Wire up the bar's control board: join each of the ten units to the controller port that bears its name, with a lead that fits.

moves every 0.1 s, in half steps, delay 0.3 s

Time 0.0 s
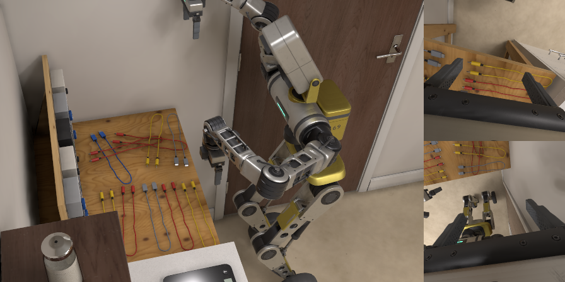C546 R493794671500600500469500595110e556774664 L516882582500600500531500405110e559826524

hold
B500500504
B501500515
B503500530
L500500498 B505500545
R498500496 B506500557
L500500498 B507501566
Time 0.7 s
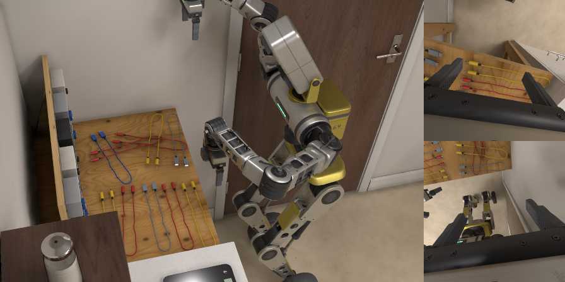C546 R491794666500600500465500594110e554774661 L518882578500600500535500406110e563826522

L502500498 B507501572
B507500574
B507500572
B506500567
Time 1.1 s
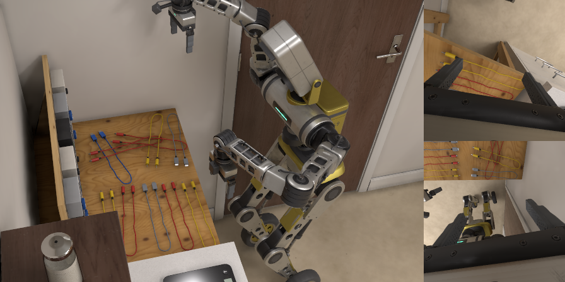C546 R485794647500600500451500587110e549774654 L526882564500600500549500413110e577826516

B506501559
B505501548
B503500535
L498500502 B501500520
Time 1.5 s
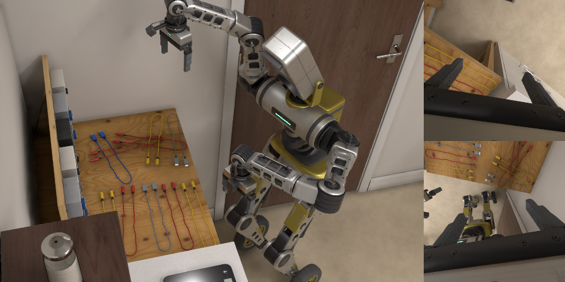C546 R482794621500600500434500575110e543774641 L539882548500600500566500425110e599826512

R500500504 B501500509
R500500504 L498500502 B503500512
B506500525
R500500498 B510500541
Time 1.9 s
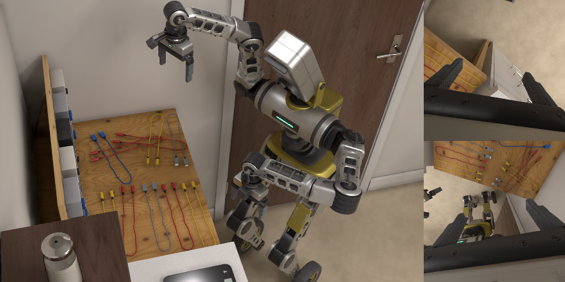C546 R483794609500600500427500568110e541774633 L546882542500600500573500432110e612826512

L502500496 B513501554
R500500496 B515501564
B516501571
B517501574
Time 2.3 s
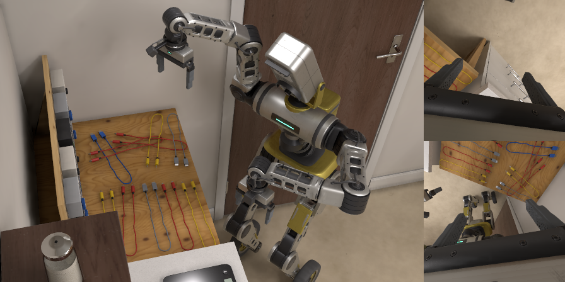C546 R483794594500600500420500560110e539774624 L553882534500600500580500440110e622826511

B518501574
R500500498 B517501570
B515501564
B512501555
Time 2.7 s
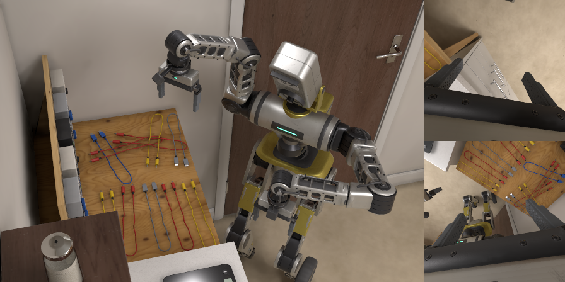C546 R489794565500600500409500542110e537774606 L570882521500600500591500459110e642826514

L500500502 B510500544
R500500504 B507500530
B503500515
R498500504 L498500502
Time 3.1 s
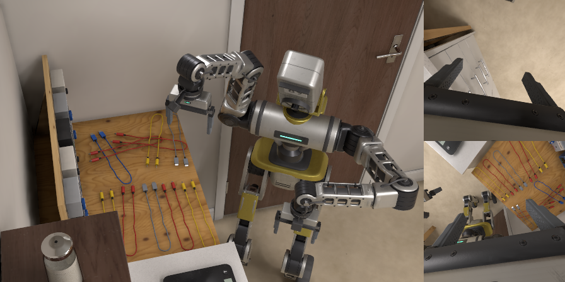C546 R497794544500600500404500527110e537774594 L584882514500600500596500473110e655826517

hold
hold
hold
hold
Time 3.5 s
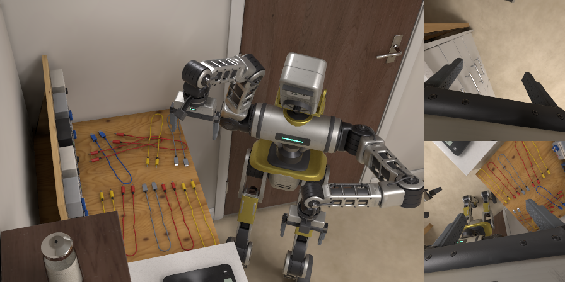C546 R500794540500600500403500523110e538774590 L588882513500600500597500477110e660826520

hold
hold
R500494500 L500494500
R500482500e500482500 L500482500e500482500
R500468500e502464500 L500466500e500466500
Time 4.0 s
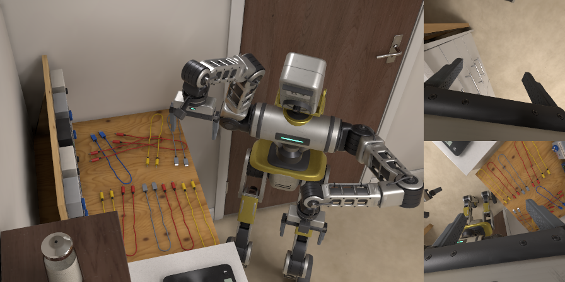C546 R499794540500600500403500523110e538774590 L588882513500600500597500477110e659826520

R500454500e500456500 L500454500e500456500
R500448500e490456503 L500450500e500454500
R500450500e485454507 L500450500e500454502
R500458500e496458502 L500456500e500458500
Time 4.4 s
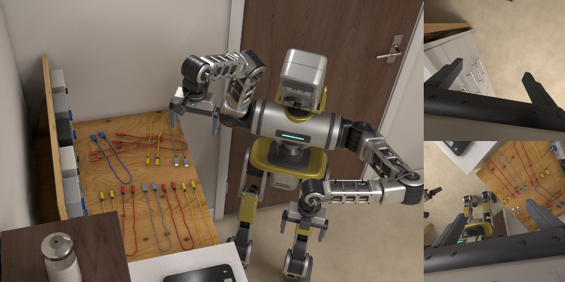C546 R499789540500600500403500523110e538771590 L588877513500600500597500477110e660822520

R500458500e498458502 L500460500e500460500
R500458498e500458500 L500460500e500458500
R500456500e500456502 L500458500e500456500
R500460500e506458497 L500458500e500458500
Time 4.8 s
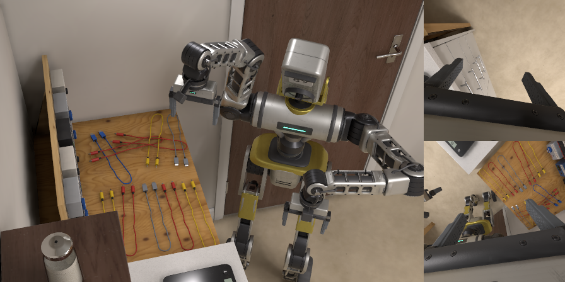C546 R499778540500600500403500523110e536759590 L588866513500600500597500477110e659810520

R500468500e514460495 L500466500e500462498
R500482500e514472497 L500482500e500474498
hold
hold
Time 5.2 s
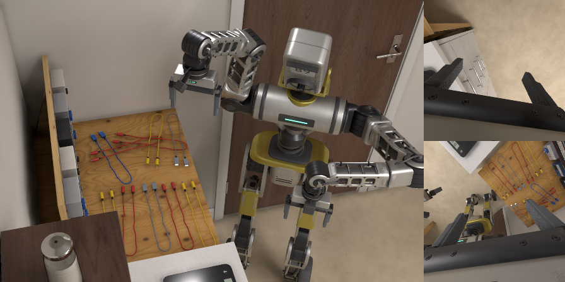C546 R499769540500600500403500523110e538750590 L587857513500600500597500477110e659802520

hold
hold
hold
hold
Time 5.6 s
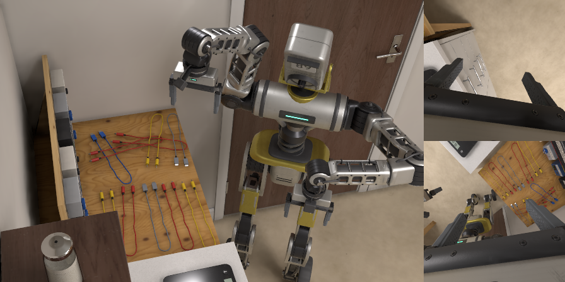C546 R499768540500600500403500523110e538748590 L588857513500600500597500477110e659800520

R498504500502500500500
R496508500504502500500
R492514499506502501500
R488518499508504501500
R484524501512504503500
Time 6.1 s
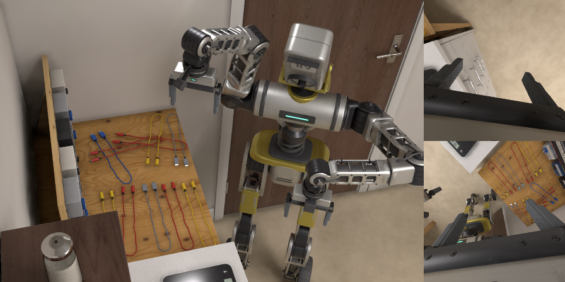C546 R499769540500600501403499524110e538749589 L588856513500600500597500477110e659800520

R482528500514504503500
R480534502516506503500
R478538504520506502500
R473542508522506502500
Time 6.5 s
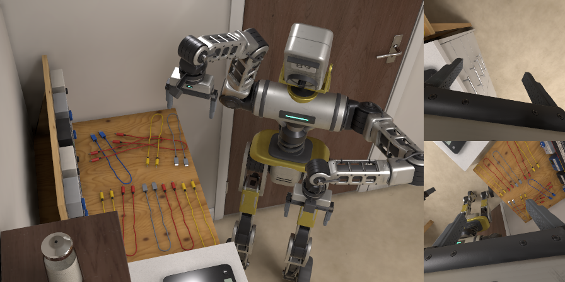C546 R496773540499600508403497526110e538750587 L588856513500600500597500477110e659800520

R471546509524508504500
R471550511526508504500e502522460
R469552513528506505500e500526456
R466556517530506505500e498530456
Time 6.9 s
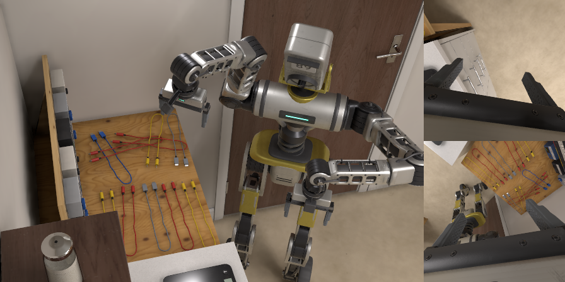C546 R491782541498597522405491530110e537752581 L588856513500600500597500477110e659800520

R464558521532506505500e496532455
R463558527532506505500e494536455
R461560529532504505500e494538455
R459562532534502503500e492544453
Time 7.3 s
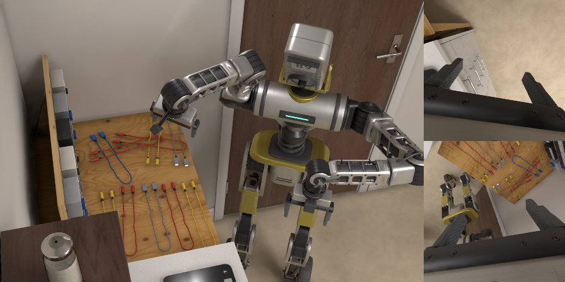C546 R483795545496589545407480531110e536759570 L588856513500600500597500477110e659800520

R454562538534500503500e490548451
R452564542532498501500e488552453
R449564548532496501500e488556455
R447564553532494501500e486562455
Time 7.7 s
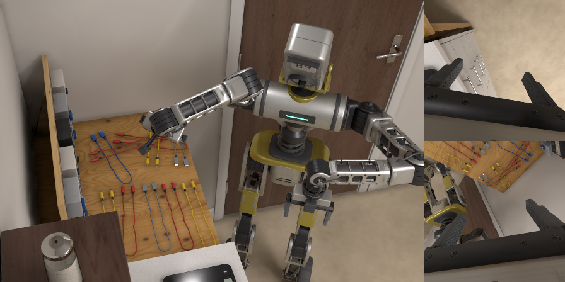C546 R474808552495575565408470527110e534768560 L588856513500600500597500477110e659800520

R446562561530494499500e486566457
R446558567530492497500e486570461
R445550573533490495500e485576464
R447542579535488495500e487584467
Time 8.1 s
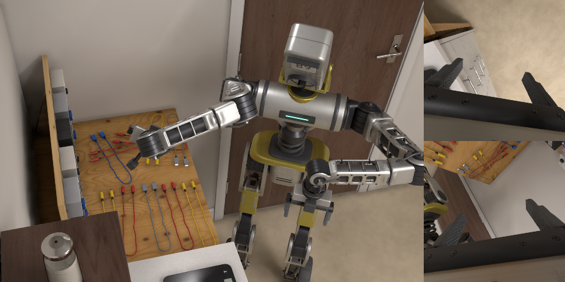C546 R463822564493558581408466517110e531781550 L588856513500600500597500477110e659800520

R450530584537486495500e489586471
R454518586539486494500e488588477
R456506586541486492500e488592483
R460494585543486490500e487594489
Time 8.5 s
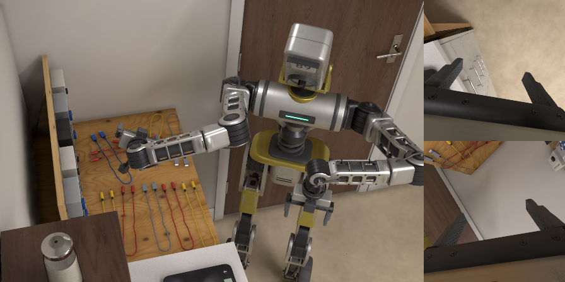C546 R452831580488536592406467500110e528798543 L587856513500600500597500477110e659800520

R465480579545486490500e492600495 Le502500500
R471466574547486488500e496604502
R476456564549488486500e495604510
R479446552551488487500e494604518
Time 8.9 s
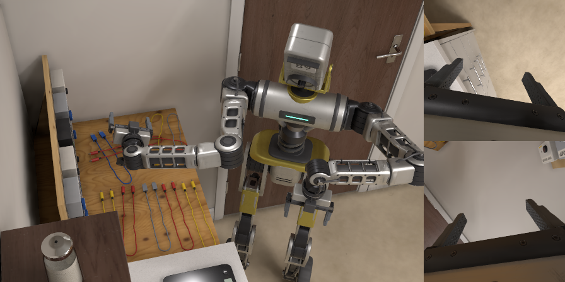C546 R443830598480507598404477482110e526818541 L587856513500600500597500477110e659800520

R484436539554488485500e500602524
R490430525556488485500e503604532
R495428510558490483500e504604543
R501428494560494483500e503600551
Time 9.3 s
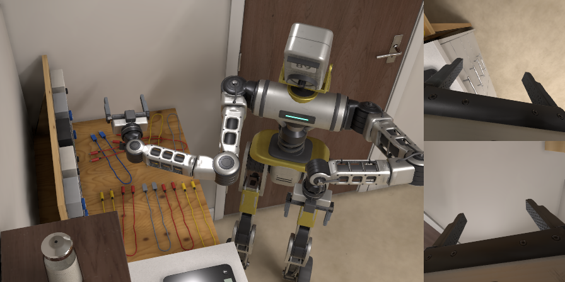C546 R439821609472478593405493470110e525834543 L587857513500600500597500477110e659800520

R506428478564498482500e501596558
R509430467568506482500e496594568
R512434459572518482500e483588579
R514438453578532487500e470582590 L500500500
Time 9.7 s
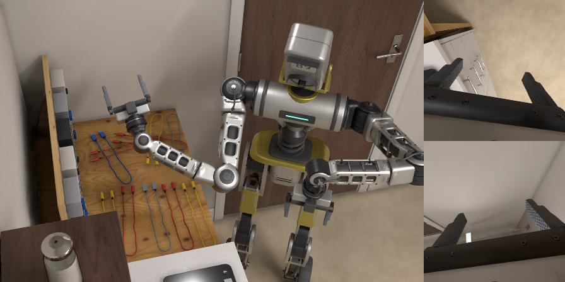C546 R438805610462446575408519467110e525856551 L587856513500600500597500477110e659800520

R517442443583548492500e454576602
R520444434586564502500e437566615
R523452422587576514500e424550626
R526466410586582526500e422532631
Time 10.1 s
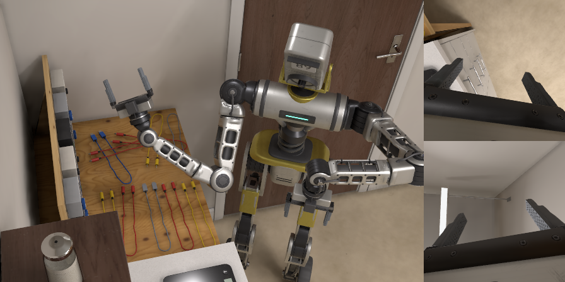C546 R441791601464417543409540501110e522874567 L588856513500600500597500477110e659800520

R527484402583580534500e425514634
R527506400579576539500e436502631
R527526406571568539500e453492622
R524544418563560536500e471490614
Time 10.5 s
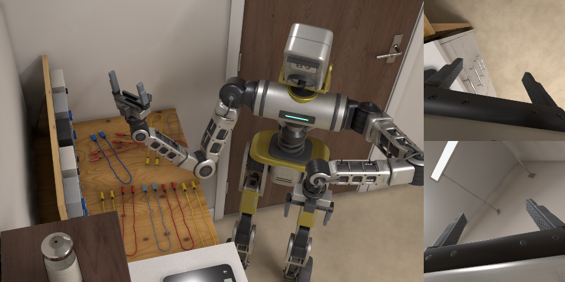C546 R447782581490401491431500573110e504885599 L588856513500600500597500477110e660800520

R520554436558552529500e490488606
R518560455550548523500e507490599
R516558475543548516500e522490592
R515556489539546514500e530490589
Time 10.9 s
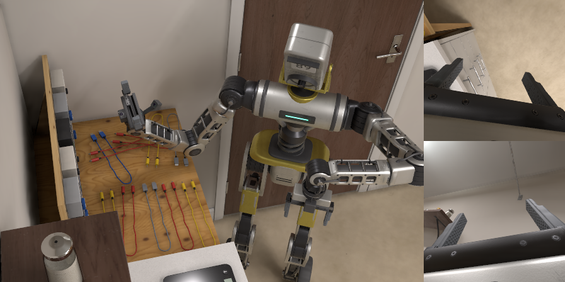C546 R452790563500415447475448582110e497884623 L588856513500600500597500477110e660800520

R514550501535544513500e534484585
R513544513531542511500e537480584
R508538523526540506500e541476580
R495534538518540496500e545472574
